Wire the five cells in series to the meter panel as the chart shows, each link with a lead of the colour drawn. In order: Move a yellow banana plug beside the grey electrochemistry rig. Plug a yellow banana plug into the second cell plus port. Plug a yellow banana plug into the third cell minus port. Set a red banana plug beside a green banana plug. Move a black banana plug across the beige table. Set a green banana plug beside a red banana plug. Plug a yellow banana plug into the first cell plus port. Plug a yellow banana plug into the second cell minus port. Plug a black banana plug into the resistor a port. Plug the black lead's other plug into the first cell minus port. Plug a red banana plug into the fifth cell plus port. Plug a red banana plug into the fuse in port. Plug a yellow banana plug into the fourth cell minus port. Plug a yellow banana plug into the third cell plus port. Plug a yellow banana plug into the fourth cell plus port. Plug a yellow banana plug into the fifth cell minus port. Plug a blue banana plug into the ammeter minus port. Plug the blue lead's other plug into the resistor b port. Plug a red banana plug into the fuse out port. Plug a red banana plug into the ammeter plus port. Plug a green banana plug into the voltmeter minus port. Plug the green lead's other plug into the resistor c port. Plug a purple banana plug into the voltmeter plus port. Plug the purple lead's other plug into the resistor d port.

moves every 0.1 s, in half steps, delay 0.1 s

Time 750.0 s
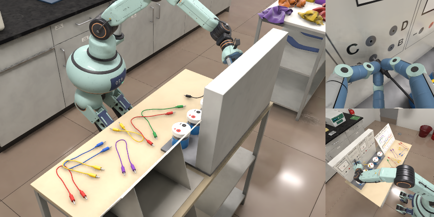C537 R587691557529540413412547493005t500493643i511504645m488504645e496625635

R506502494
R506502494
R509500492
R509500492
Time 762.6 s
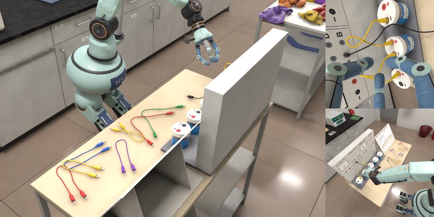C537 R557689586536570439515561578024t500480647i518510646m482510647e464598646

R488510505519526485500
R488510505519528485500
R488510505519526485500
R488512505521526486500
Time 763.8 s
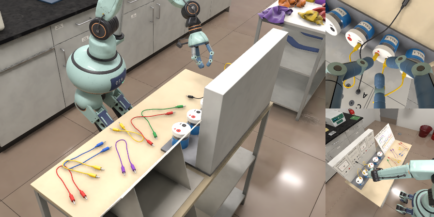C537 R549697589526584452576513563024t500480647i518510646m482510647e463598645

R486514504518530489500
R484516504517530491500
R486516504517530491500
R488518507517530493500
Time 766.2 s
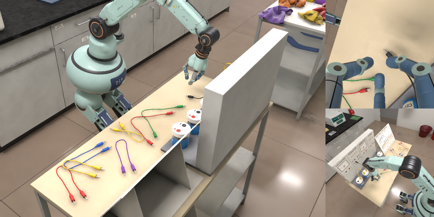C537 R537720593475595520573532440024t500480647i518510646m482510647e487622623

R497544491517516513500
R497544489512510510500
R498524493
hold
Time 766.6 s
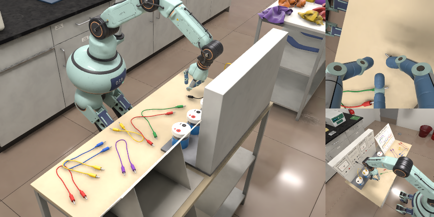C537 R536728592470590530565543437024t500480647i518510646m482510647e491631617

hold
hold
R500512500501500502500
R500524500
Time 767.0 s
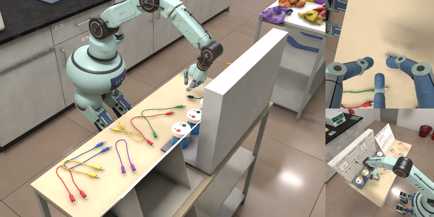C537 R536728592470590530565543438024t500480647i518510646m482510647e492632617

R500520500501500502500
hold
hold
R502506499
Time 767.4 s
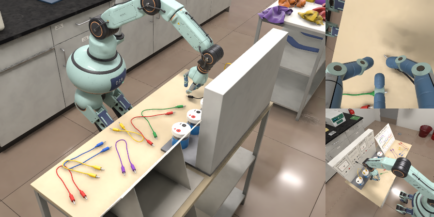C537 R536731592469590531565544438024t500480647i518510646m482510647e493634616

R505514497
R507520498
R509520497500502500500
R507520496
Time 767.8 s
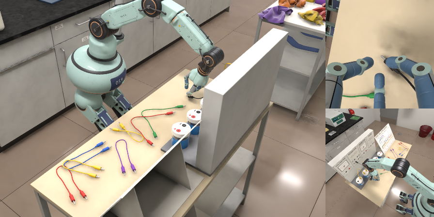C537 R537734591469590531564544438024t500480647i518510646m482510647e494637615

R506520495
R505514497
R502508501
hold
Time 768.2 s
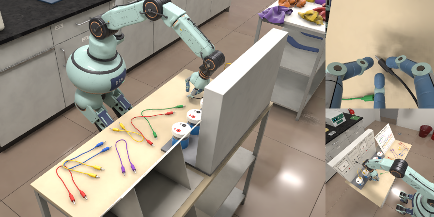C537 R538738591469590531564544437024t500480647i518510646m482510647e495639615

R500502500
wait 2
R498504499
R497510497
R499512498
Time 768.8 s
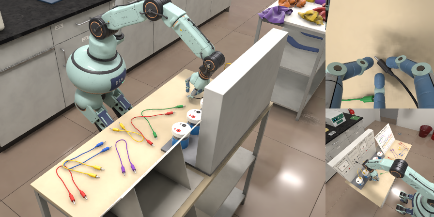C537 R538738591469590531564544437024t500480647i518510646m482510647e496640614

R501510498
R501508498
R501508498
R500508500
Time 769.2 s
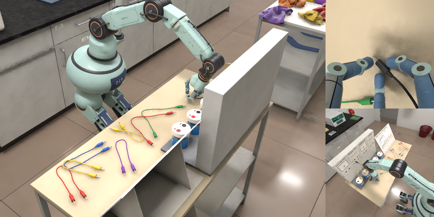C537 R538741590469590531564544437024t500480647i518510646m482510647e496641614

R500508500
R500508500m500501500
Ri500501501
R498508501i500502501m500503501
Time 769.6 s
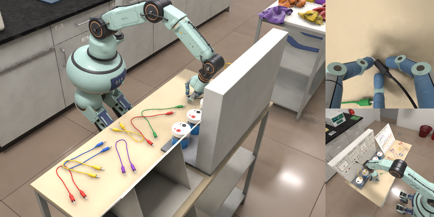C537 R538741590469590531564544437023t500480647i517508646m483508646e496642614

hold
Ri501503502m500504502
R499508502499500502500i501504502
Rm499505502
Ri501505502
Rm499506502
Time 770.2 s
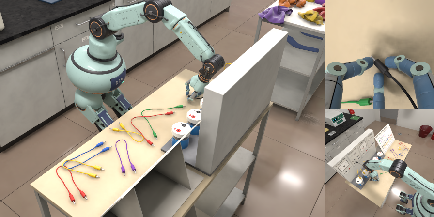C537 R538741590469590531564544437023t500480647i517508646m483508646e496642614

Ri501506502
Rt500501500i500504501m500504501
R497510503t500504499i496500499m505500499
Rt500507497i491497496m509497496
Rt500509496i489495495m511495495
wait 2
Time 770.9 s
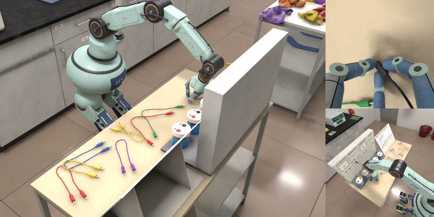C537 R538742590468590531564544437012t500485645i512506644m488506644e496642614

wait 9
R498502501
R499498502
R500494500
R502490501
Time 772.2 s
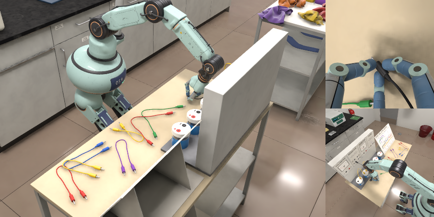C537 R538742590468590531564544437011t500487644i512506644m488506644e496641614

R502486499t500502500m508497497
R502484499i492498497
R504484499m508498497
R508482500
